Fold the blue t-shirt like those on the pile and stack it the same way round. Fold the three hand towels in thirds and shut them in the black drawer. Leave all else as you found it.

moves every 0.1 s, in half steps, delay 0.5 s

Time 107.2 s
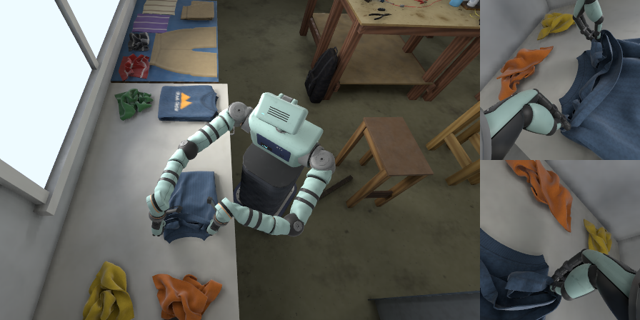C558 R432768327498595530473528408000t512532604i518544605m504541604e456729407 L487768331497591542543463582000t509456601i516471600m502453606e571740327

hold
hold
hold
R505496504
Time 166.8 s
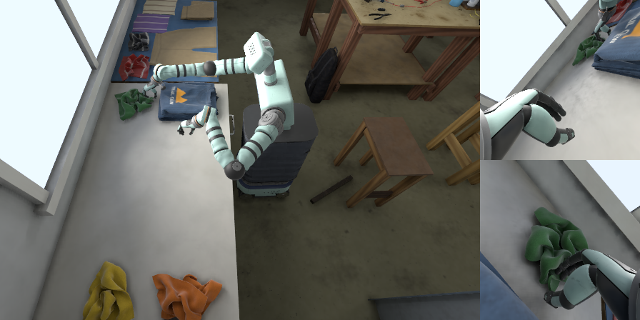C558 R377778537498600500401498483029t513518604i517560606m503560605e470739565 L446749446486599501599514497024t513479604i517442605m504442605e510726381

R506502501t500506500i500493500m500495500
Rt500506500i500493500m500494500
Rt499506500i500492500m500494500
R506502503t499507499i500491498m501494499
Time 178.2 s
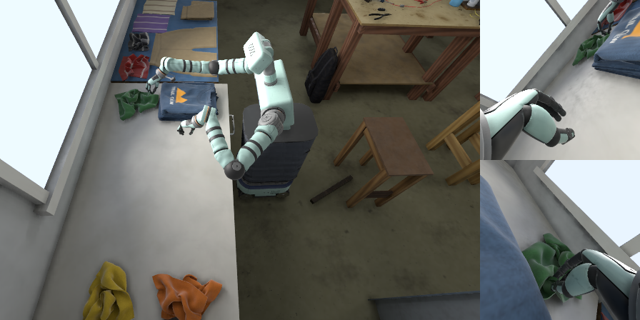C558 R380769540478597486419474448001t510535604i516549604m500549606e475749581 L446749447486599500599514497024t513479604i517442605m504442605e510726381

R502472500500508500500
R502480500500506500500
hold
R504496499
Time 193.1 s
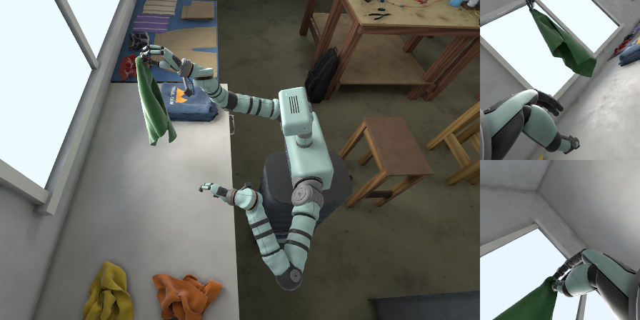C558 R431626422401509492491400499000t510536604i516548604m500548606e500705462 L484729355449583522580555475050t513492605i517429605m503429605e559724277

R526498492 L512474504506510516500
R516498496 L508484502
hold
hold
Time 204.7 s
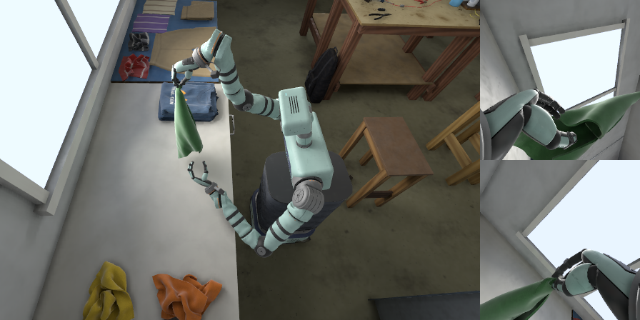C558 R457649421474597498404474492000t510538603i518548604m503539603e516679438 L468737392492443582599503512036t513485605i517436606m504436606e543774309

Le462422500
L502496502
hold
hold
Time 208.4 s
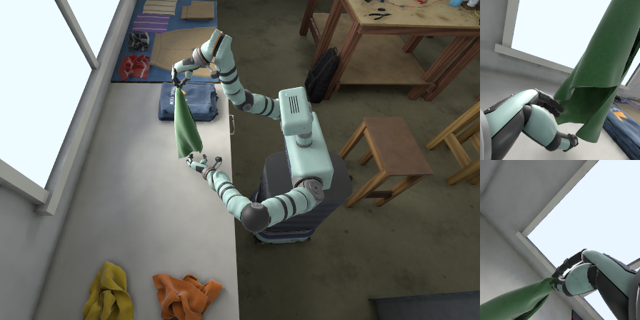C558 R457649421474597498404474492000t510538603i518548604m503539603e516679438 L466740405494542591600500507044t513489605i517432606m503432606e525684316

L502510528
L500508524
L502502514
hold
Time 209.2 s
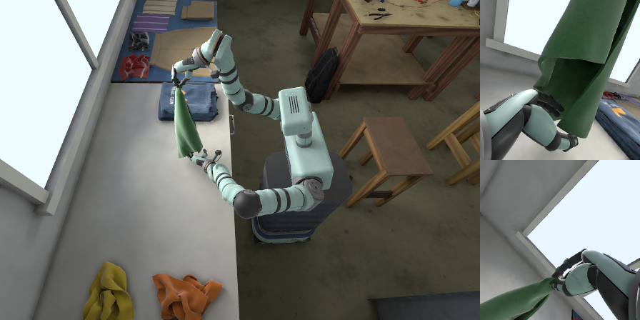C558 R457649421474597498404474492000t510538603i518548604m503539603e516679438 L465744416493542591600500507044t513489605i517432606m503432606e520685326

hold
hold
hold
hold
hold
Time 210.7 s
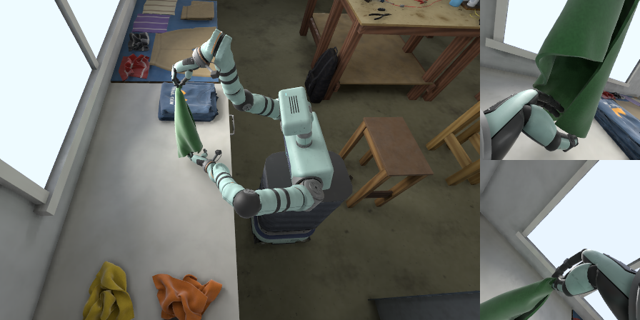C558 R457649421474597498404474492000t510538603i518548604m503539603e516679438 L465744415493542591600500507044t513489605i517432606m503432606e520685326

Lt500495500i500507500m500506500
Lt500495500i500507500m500506500
Lt500495499i500508499m500506499
Lt500495499i500508499m500506499
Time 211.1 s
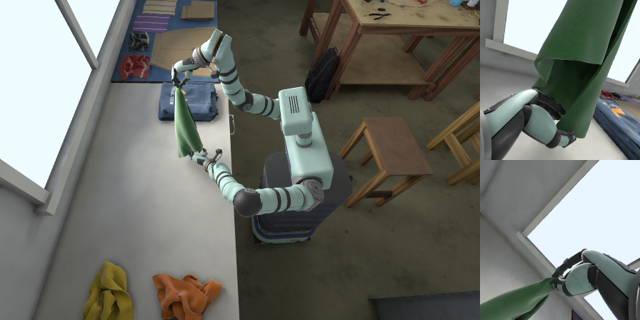C558 R457649421474597498404474492000t510538603i518548604m503539603e516679438 L466744416493542591600500508030t513482605i517440606m504440606e520684326

Lt500495500i500507500m500506500
Lm500505500
Lt500497500i500506499m500505500
Lt500495500m500506500
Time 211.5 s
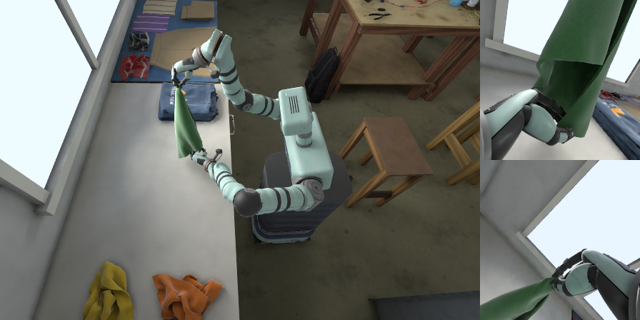C558 R457649421474597498404474492000t510538603i518548604m503539603e516679438 L466744416493542591600500507016t513477605i517449606m504447606e520684327

Lt500494500m500506500
Lt500491498i500506498m500503499
Lt502476491i498516493m501508495
Lt504464482i496523487m501512492
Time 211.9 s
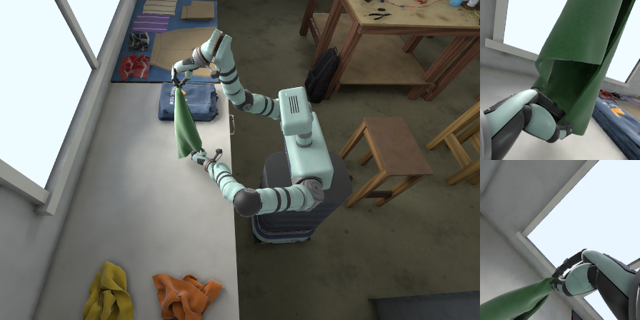C558 R457649421474597498404474492000t510538603i518548604m503539603e516679438 L466744416493542591600500507004t513472605i518456606m504455606e520684327

Lt505461478i495526484m501513492
hold
hold
hold
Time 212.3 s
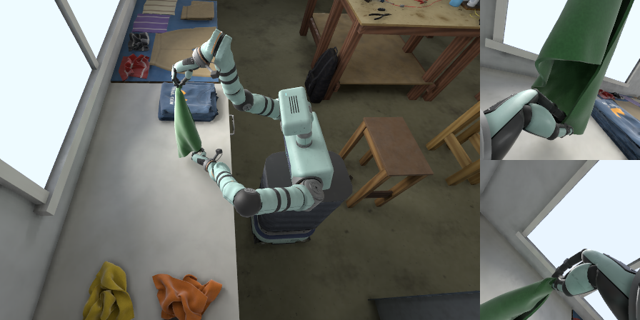C558 R457649421474597498404474492000t510538603i518548604m503539603e516679438 L466744416493542591600500507001t513472606i518458605m503459606e520684327

hold
hold
hold
hold
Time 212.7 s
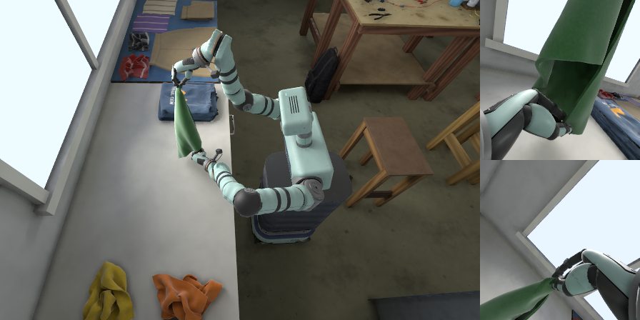C558 R457649421474597498404474492000t510538603i518548604m503539603e516679438 L466744416493542591600500507000t513471605i518458605m503460605e520684327

hold
hold
hold
hold
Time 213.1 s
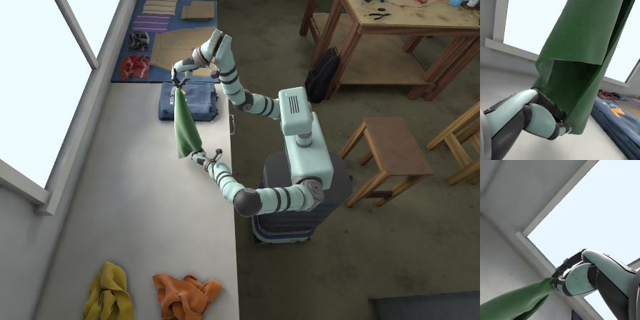C558 R457649421474597498404474492000t510538603i518548604m503539603e516679438 L466744416493542591600500507000t513471605i519458605m503460605e520684327

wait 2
R504506506 L500490490500504500500
R504516512500502502500 L498482478500508500500e508508468
R502522510e478536500 L498478472502510500500e512510464
R502522510500502502500e478536504 L496476470502512502500e512516458
R502522514500504502500 L496476470500512502500e510524454
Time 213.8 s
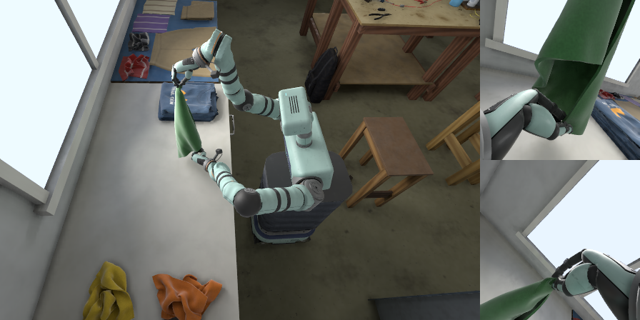C558 R457649421474597498404474492000t510538603i518548604m503539603e516679438 L466744416493542591600500507000t513471605i519458605m503460605e520684327

R500524514500504502500 L498476470498512504500
R502526512 L498474472496512506500
R502528514500504502500 L496474470492512506500
R502526514 L496472468490512506500
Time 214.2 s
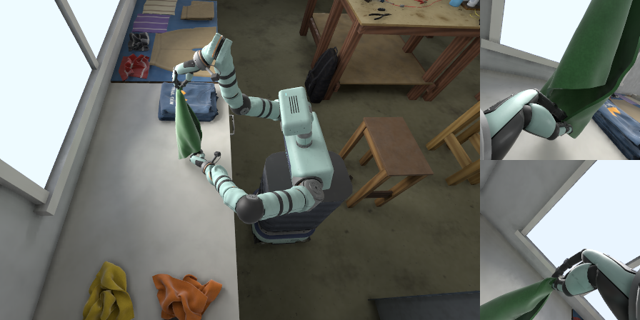C558 R456653423473596498404473493000t510538603i518548604m503539603e513684437 L465740411499541591600500501000t513471605i518458605m503460605e522685321

R502526514502504502500 L496472468490512508500
R502526516502504502500 L496470464488512510500
R500528516500504502500 L498468462484510510500
R500528518500504502500 L498468464482508510500
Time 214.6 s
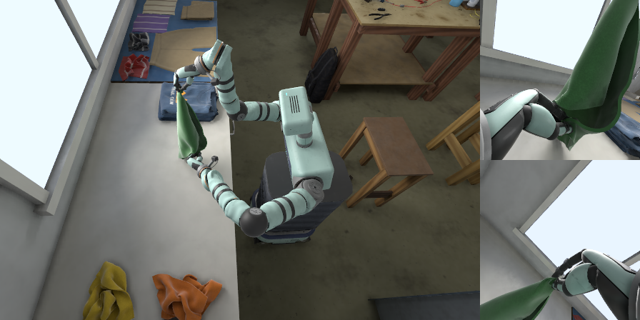C558 R456659426471596498404471495000t510538603i518548604m503539603e510692436 L464736404506544590600503492000t514471605i518458605m503460605e525688312

R502528518500504504500 L500468468480508512500
R504528518 L500468466478506514500e514492490
R504528516500504502500i498480490 L498468466476504514500e514486494
R502528516500504502500 L498468466474502514500e516478498
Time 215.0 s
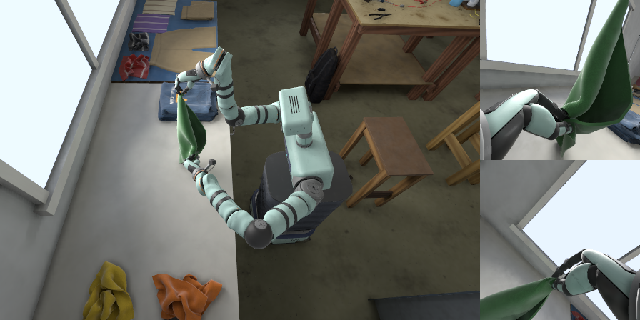C558 R455665429469595500405469498000t510538603i518548604m503539603e508700434 L463730396510552585598508483000t514471605i518458605m503461605e529692304

R500530516500504502500 L500464466474500514500e518472500
R500530516500504502500 L500464468472498514500e518468504
R502530518500504504500 L500464468472496514500e518470504
R502530518502504504500 L500468468474494514500
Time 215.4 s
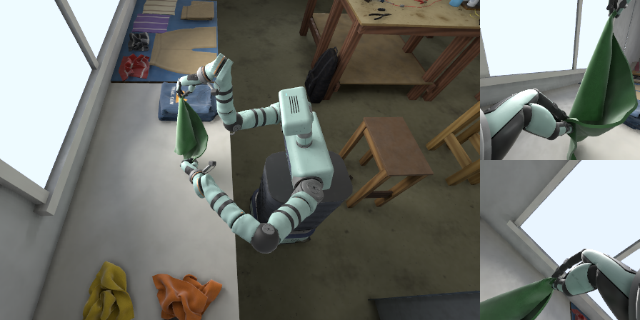C558 R455673432466594500406466501000t510538603i518548604m503539603e506710434 L462724387508568573596514476000t514471605i518458605m503461605e535689300

R500526516502504502500 L498470470474492514500
R500526516500504502500 L500470470474492514500
R500526516 L502470472476490514500
R500526516500504502500 L502470472476488514500
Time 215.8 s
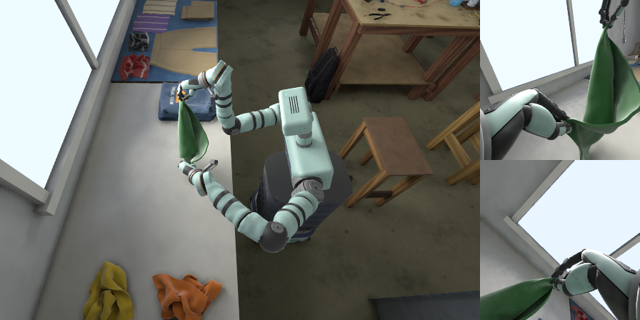C558 R454681436464593501407464504000t511538603i519548604m503539603e505719435 L461717378499582558595519474000t514471605i518458605m503461605e540682299

R500524514 L502472472478488514500
R500522514500502502500 L502474474480488514500
R498522514500502502500 L500476474480486514500e510490502
R500522512500504502500 L500476476482486514500e506496500
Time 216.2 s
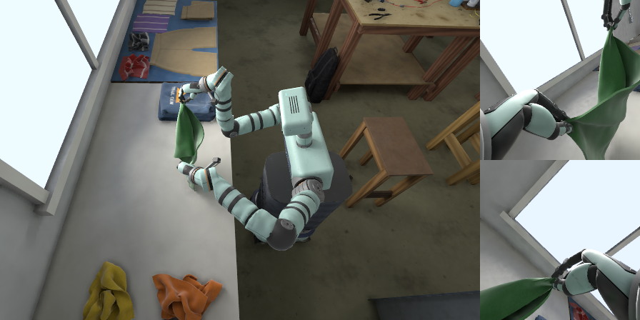C558 R453687439462592503408462506000t511538603i519548604m503539603e504726438 L460711370487590541594524476000t514471605i518458605m503461605e545676300

R500522512 L500478476484486514500e504500498
R500520510500502502500 L500478476486484512500e502502496
R502520510500502502500 L502480478488484512500e500500498
R502518512500502502500 L504480478488484512500e502498500
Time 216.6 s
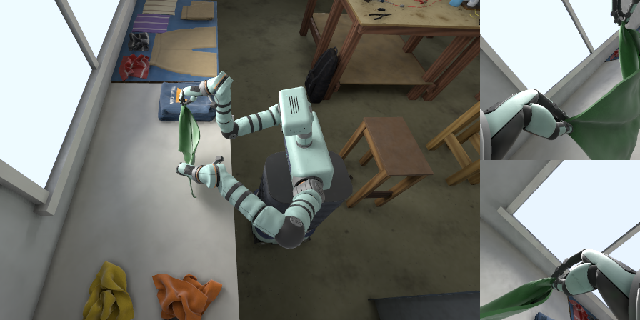C558 R453692441460592504409460508000t511538603i519548604m503539603e504731440 L460707364476593527593530480000t514471605i518458605m503461605e549673300

R502516510500502502500 L504482482488486510500
R502508508 L502490490494492506500i495526484
hold
L502496500
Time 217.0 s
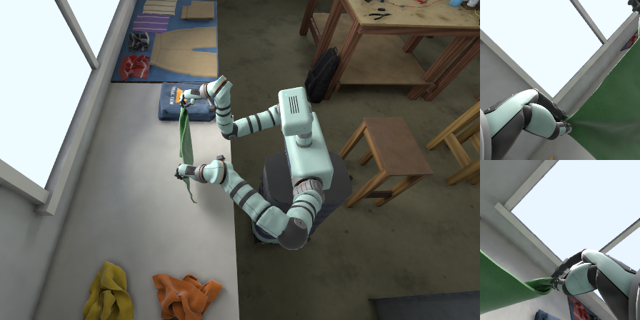C558 R452699443459591505409459510000t511538603i519548604m503539603e504739444 L459702357463592511592538488000t514471605i519458605m503461605e551672299

hold
hold
hold
R502498502
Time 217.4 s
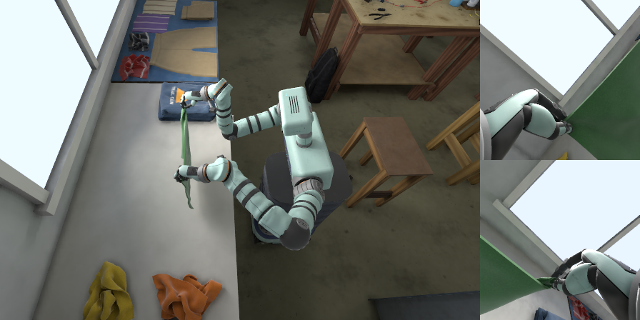C558 R452701445458591505410458511000t511538603i519548604m503539603e504741446 L459700354458591504590542492000t514471605i519458605m503461605e552672299

hold
R502496502
R502496502
hold
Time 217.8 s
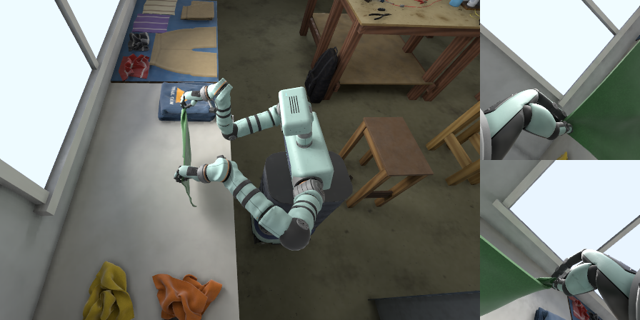C558 R452701445458591505410458511000t511538603i519548604m503539603e504741446 L459700354458591504590542492000t514471605i519458605m503461605e552672299

hold
hold
hold
hold
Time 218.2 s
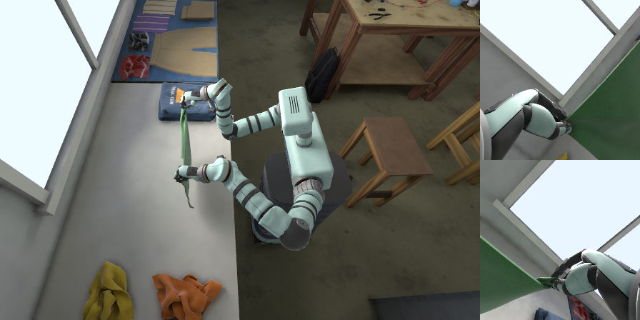C558 R452701445458591505410458511000t511538603i519548604m503539603e504741446 L459700354458591504590542492000t514471605i519458605m503461605e552672299

hold
hold
hold
hold
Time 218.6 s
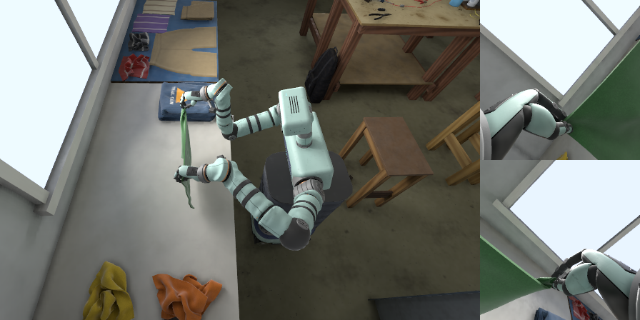C558 R452701445458591505410458511000t511538603i519548604m503539603e504741446 L459700354458591504590542492000t514471605i519458605m503461605e552672299

hold
hold
hold
hold
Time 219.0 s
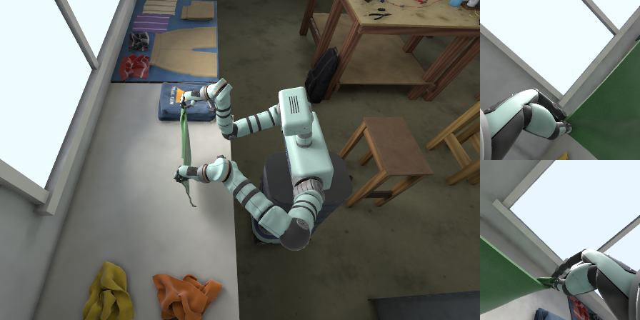C558 R452701445458591505410458511000t511538603i519548604m503539603e504741446 L459700354458591504590542492000t514471605i519458605m503461605e552672299

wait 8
Le492508498
Le482524492
Le474538486
Le470548484
Le468550486
Le468548490
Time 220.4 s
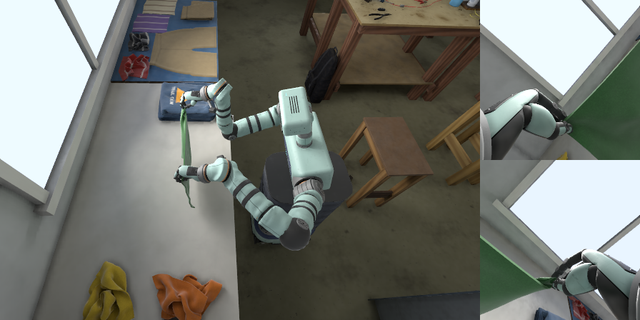C558 R452701445458591505410458511000t511538603i519548604m503539603e504741446 L459700354458591504590542492000t514471605i519458605m503461605e552672299

Le468550492
Le466552496
Le466554498
Le466556500
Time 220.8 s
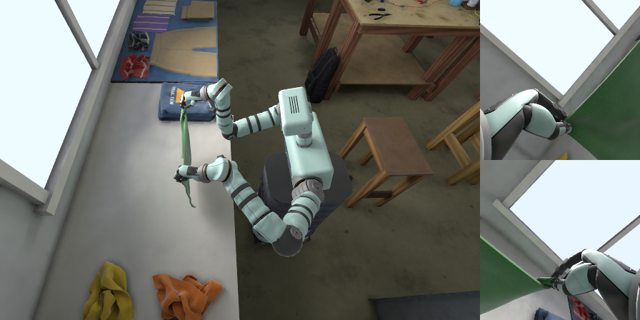C558 R452701445458591505410458511000t511538603i519548604m503539603e504741446 L459700354458591504591542492000t514471605i519458605m503461605e548679296

Le462556508
Le460558512
Re500502506 Le460560512
R504496502
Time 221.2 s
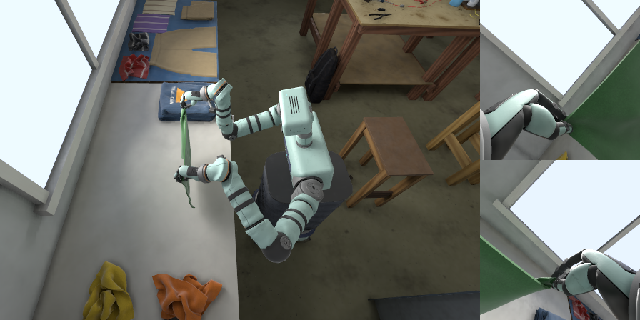C558 R452701445458591505410458511000t511538603i519548604m503539603e504741446 L459700354458591504591542492000t514471605i519458605m503461605e542690293

hold
hold
hold
hold
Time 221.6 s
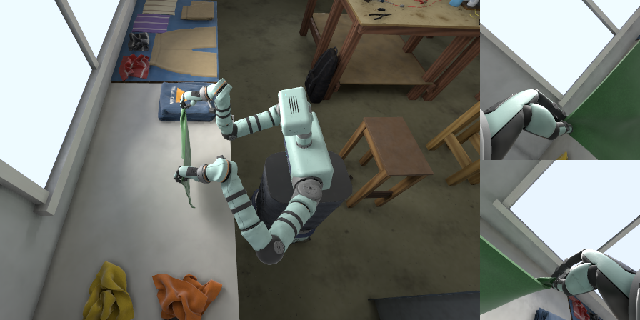C558 R452701445458591505410458511000t511538603i519548604m503539603e504741446 L459700355458591504590542492000t514471605i518458605m503461605e535701294

Re492502534
Re485500562
Re485494576
Re487488584
